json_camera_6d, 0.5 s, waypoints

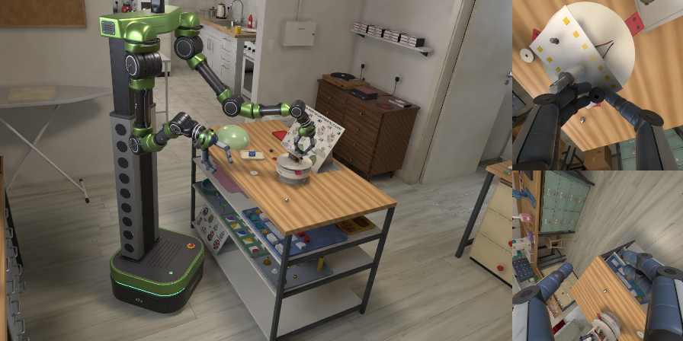R -141 -24 1662, 49 86 12, -80 39 46, 72, tips 0 -45 145, 12 44 147, -12 44 147. L 247 -106 2189, -15 87 47, 98 18 -1, 19, tips 0 19 145, 12 -17 146, -12 -17 146. Base. Camera 1093, 9 -88 -47
{"right": {"position": [-0.141, -0.024, 1.662], "rotation": [-0.347, 0.323, -0.881, -0.801, 0.387, 0.457], "gripper": 0.072, "thumb": [0.000, -0.045, 0.145], "index": [0.012, 0.044, 0.147], "middle": [-0.012, 0.044, 0.147]}, "left": {"position": [0.247, -0.106, 2.189], "rotation": [0.092, -0.458, 0.884, 0.984, 0.178, -0.010], "gripper": 0.019, "thumb": [0.000, 0.019, 0.145], "index": [0.012, -0.017, 0.146], "middle": [-0.012, -0.017, 0.146]}, "base": [0.000, 0.000, 0.000]}

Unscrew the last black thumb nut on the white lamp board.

{"right": {"position": [-0.141, -0.025, 1.663], "rotation": [-0.347, 0.322, -0.881, -0.801, 0.387, 0.457], "gripper": 0.073, "thumb": [0.000, -0.045, 0.145], "index": [0.012, 0.044, 0.147], "middle": [-0.012, 0.045, 0.147]}, "left": {"position": [0.247, -0.107, 2.189], "rotation": [-0.317, -0.467, 0.826, 0.936, -0.015, 0.351], "gripper": 0.000, "thumb": [0.000, 0.003, 0.139], "index": [0.012, -0.005, 0.142], "middle": [-0.012, -0.004, 0.141]}, "base": [0.000, 0.000, 0.000]}
